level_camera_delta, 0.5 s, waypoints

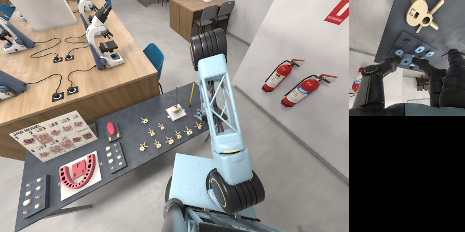R 298 911 566, 25 86 45, -85 -3 52, 25, tips 0 -27 175, 30 108 169, 0 22 177, -30 108 169. Camera 998, 0 84 54, 100 0 0

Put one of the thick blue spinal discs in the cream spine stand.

R497493501499499500486t500512496i500491506m500481493r500491506
